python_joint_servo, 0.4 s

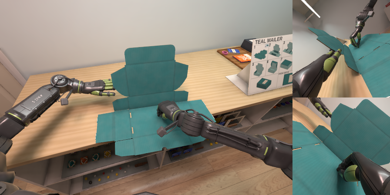R joints 59 32 -84 111 15 -51 60, 485 23 865, 28 20 -94, 76 55 35, 0, tips 14 50 121, 22 52 126, 4 50 123, -12 51 122, -28 53 109. L joints 33 58 -32 80 -55 62 105, 508 290 902, 20 -44 -88, -37 80 -48, 30, tips 55 -103 75, 27 -143 97, 5 -153 102, -18 -145 97, -40 -123 85. Torso joints 410. Base. Head 12 46. Camera 100 17 1381, 68 14 -72, 20 -98 0
right.servo_j([1.024, 0.556, -1.464, 1.939, 0.259, -0.890, 1.040])
right.gripper.move(0.000)
right.move_thumb(0.014, 0.050, 0.121)
right.move_index(0.022, 0.052, 0.126)
right.move_middle(0.004, 0.050, 0.123)
right.move_ring(-0.012, 0.051, 0.122)
right.move_little(-0.028, 0.053, 0.109)
left.servo_j([0.581, 1.013, -0.559, 1.390, -0.958, 1.074, 1.830])
left.gripper.move(0.030)
left.move_thumb(0.055, -0.103, 0.075)
left.move_index(0.027, -0.143, 0.097)
left.move_middle(0.005, -0.153, 0.102)
left.move_ring(-0.018, -0.145, 0.097)
left.move_little(-0.040, -0.123, 0.085)
torso.move(0.410)
base.move(0.000, 0.000, 0.000)
head.move(0.201, 0.801)

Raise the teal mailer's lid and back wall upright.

right.servo_j([1.020, 0.553, -1.469, 1.930, 0.260, -0.888, 1.039])
right.move_thumb(0.019, 0.072, 0.109)
right.move_index(0.019, 0.034, 0.117)
right.move_middle(0.005, 0.043, 0.120)
right.move_little(-0.027, 0.054, 0.109)
left.servo_j([0.600, 0.999, -0.564, 1.359, -0.965, 1.090, 1.820])
left.move_index(0.028, -0.145, 0.095)
left.move_middle(0.005, -0.153, 0.101)
left.move_ring(-0.018, -0.146, 0.097)
head.move(0.200, 0.800)
